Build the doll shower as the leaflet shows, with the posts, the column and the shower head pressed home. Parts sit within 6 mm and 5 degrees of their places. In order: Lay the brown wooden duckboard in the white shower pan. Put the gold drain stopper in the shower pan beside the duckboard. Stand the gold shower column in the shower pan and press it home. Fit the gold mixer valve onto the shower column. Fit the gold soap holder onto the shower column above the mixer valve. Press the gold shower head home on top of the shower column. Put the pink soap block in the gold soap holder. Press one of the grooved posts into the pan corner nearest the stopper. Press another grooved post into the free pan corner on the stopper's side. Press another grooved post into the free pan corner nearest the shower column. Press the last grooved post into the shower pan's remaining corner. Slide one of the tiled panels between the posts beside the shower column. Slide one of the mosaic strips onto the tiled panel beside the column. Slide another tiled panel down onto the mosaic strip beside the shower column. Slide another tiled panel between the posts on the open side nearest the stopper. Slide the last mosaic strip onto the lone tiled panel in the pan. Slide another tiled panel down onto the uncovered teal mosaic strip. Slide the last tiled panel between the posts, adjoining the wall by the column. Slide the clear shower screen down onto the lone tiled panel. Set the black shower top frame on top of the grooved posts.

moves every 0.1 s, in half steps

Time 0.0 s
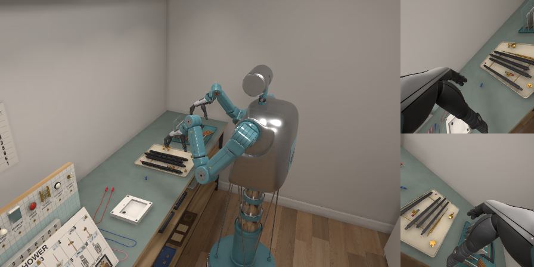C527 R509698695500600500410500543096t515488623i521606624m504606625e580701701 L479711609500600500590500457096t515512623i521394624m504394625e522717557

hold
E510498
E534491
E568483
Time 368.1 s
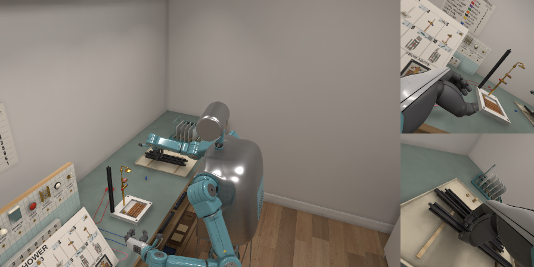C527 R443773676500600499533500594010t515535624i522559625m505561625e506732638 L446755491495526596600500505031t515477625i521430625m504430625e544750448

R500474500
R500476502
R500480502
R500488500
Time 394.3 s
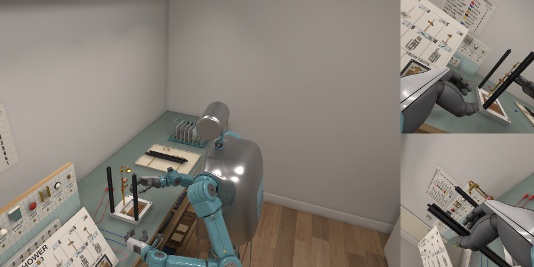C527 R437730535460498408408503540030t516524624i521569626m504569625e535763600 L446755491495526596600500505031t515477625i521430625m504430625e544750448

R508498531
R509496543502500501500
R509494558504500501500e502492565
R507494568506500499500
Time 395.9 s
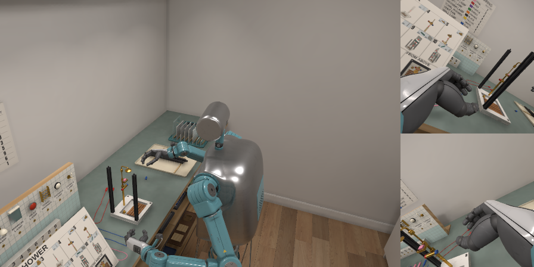C527 R437730597436537432428504569030t516524624i521569626m504569625e541749642 L446755491495526596600500505031t515477625i521430625m504430625e544750448

R495502569518526483500e486482518
R495502567518526483500
R495504567516528483500
R498508565516528481500
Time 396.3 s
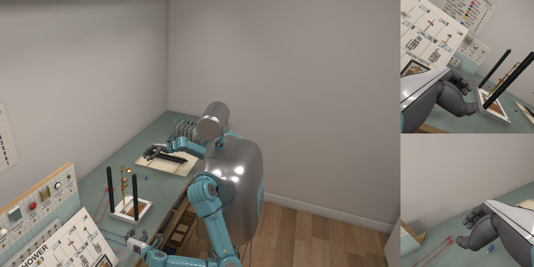C527 R436731612430552451444503583030t516524624i521569626m504569625e538746645 L446755491495526596600500505031t515477625i521430625m504430625e544750448

R503510561513526478500e481480515
R511514559512524476500
R517518558510524475500
R518522555508524473500
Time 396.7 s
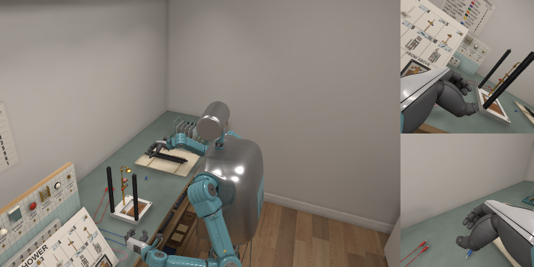C527 R439735626434568468460504592030t516524624i521569626m504569625e535742648 L446755491495526596600500505031t515477625i521430625m504430625e544750448

R520524553505522472500
R520524553505522472500
R520524553507524471500
R520524553507524471500e482482511
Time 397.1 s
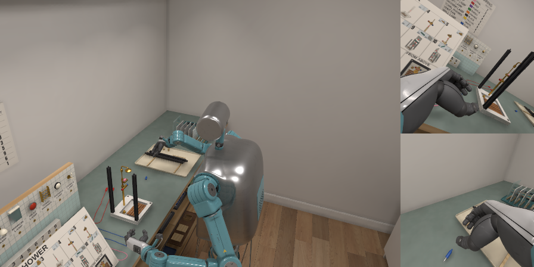C527 R443740636443580480475507597030t516524624i521569626m504569625e532739649 L446755491495526596600500505031t515477625i521430625m504430625e544750448

R520526553505522472500
R520524553506522474500
R517524551508524473500
R517524551507524471500
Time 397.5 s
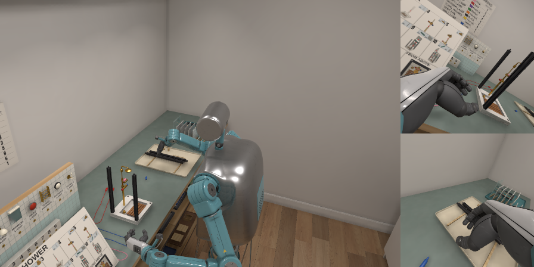C527 R448746648458590492493505600030t516524624i521569626m504569625e529736651 L446755491495526596600500505031t515477625i521430625m504430625e544750448

R517526551505522472500e486470518
R520526553504522474500t499501500i500499500e493444539
R522524554504520476500e498438542
R522524552503520479500t499500500e499452529
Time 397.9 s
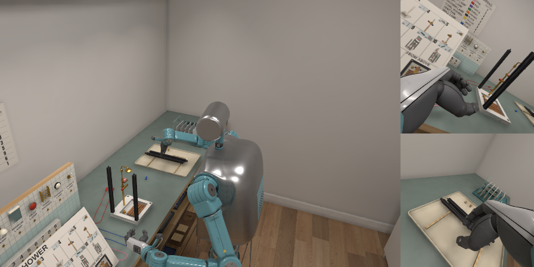C527 R453752661478597501512501599029t515525624i521569626m504569625e527727657 L446755491495526596600500505031t515477625i521430625m504430625e544750448

R521526548499518482500t500501500m500499500
R518524547498514484500i500499500m500498500
R520524545497512486500t501504499i500497499
R520524545497514488500t500501500i500498500
